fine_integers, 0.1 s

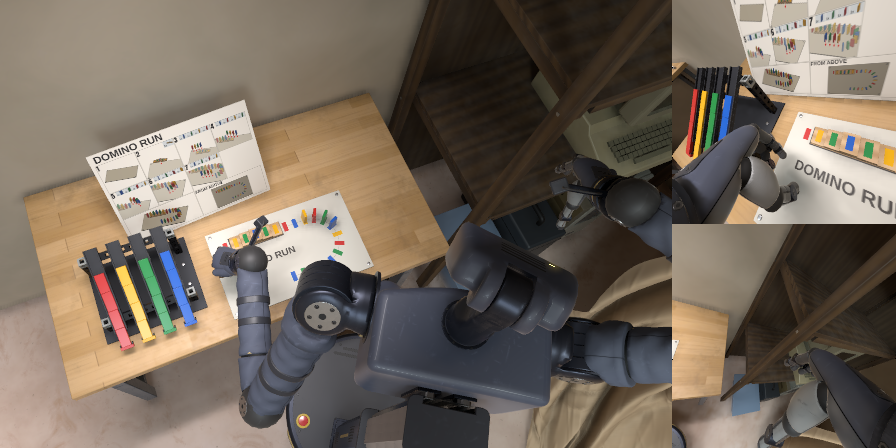R 349 -175 586, 0 0 -100, 100 0 0, 96, tips 15 -12 123, 21 106 124, 4 106 125, -13 107 122, -28 104 102. L 240 462 84, 13 -21 -97, -12 -97 19, 23, tips 15 -21 124, 15 -74 125, 6 -43 74, -10 -40 66, -21 -39 59. Base. Camera -185 245 1470, 39 -1 -92, 19 -98 9
34950,-17534,58613,22214,22212,-7,9600,1495,-1206,12306,2111,10566,12423,395,10634,12532,-1255,10670,12162,-2816,10437,10222,23951,46208,8434,29290,-1547,2057,2264,1511,-2079,12396,1484,-7375,12522,589,-4312,7358,-984,-3986,6607,-2122,-3946,5929,0,0,0

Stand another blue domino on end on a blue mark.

34991,-17543,58613,22216,22215,-2,9600,1492,-1200,12307,2112,10562,12425,393,10631,12533,-1256,10666,12164,-2816,10434,10224,19723,48809,8800,29705,1896,-152,2246,1498,-2076,12396,1457,-7360,12520,579,-4386,7317,-989,-3984,6599,-2119,-3940,6006,-2,4,2
